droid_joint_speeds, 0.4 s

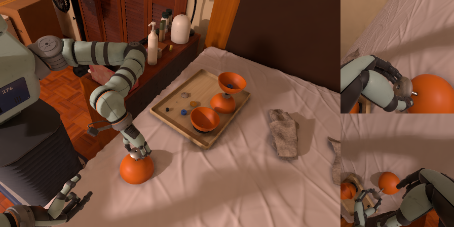R joints 78 56 -30 99 -99 82 -66, 600 -53 203, 0 100 0, 18 0 -98, 45, tips 13 0 105, 13 78 106, 5 37 63. L joints 99 62 -64 113 90 -104 111, 605 138 105, -1 0 -100, -100 -9 0, 36, tips 13 -13 104, 18 -61 105, 3 -61 105. Torso joints 80. Base. Camera 837 -127 687, -29 61 -74, 85 52 9

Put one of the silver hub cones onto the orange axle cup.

[0.00, 0.00, 0.00, 0.00, 0.00, 0.00, 0.00, 0.44, 0.000, 0.000, 0.000, 0.000, 0.000, 0.000, 0.000, 0.000, 0.000, -0.03, -0.01, -0.01, 0.01, -0.04, 0.02, 0.01, 0.74, 0.000, 0.000, 0.000, 0.000, 0.000, 0.000, 0.000, 0.000, 0.000, 0.000, 0.000, 0.000, 0.000]
